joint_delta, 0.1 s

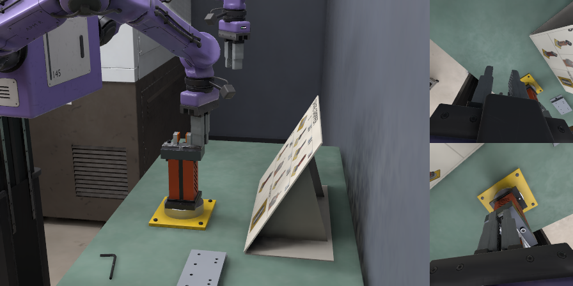R joints 119 7 54 94 102 70 65, 462 10 203, 0 1 -100, -27 -96 -1, 9. L joints 147 65 40 109 78 106 -134, 459 338 331, 0 0 -100, 72 -69 0, 28. Torso joints 823. Base. Camera 838 -1147 593, -27 91 -31, 96 28 0

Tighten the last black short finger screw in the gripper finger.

R510499490508513494708491 B500500500
